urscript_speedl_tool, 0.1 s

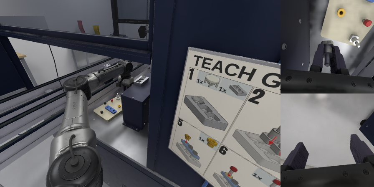R 72 749 -213, 0 100 0, -9 0 100, 94. L -95 458 751, 0 100 0, -85 0 53, 18. Base. Head 85 33. Camera 1377, 0 54 84, 100 0 0

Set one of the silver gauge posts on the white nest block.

speedl(in_tool([0.000, 0.000, 0.000, 0.00, 0.00, 0.00]), a=5) # right
rq_move(0) # right
speedl(in_tool([-0.010, 0.004, -0.132, 0.00, 0.00, 0.07]), a=5) # left
rq_move(255) # left
set_base([0.000, 0.000, 0.00])
set_head([0.00, 0.00])
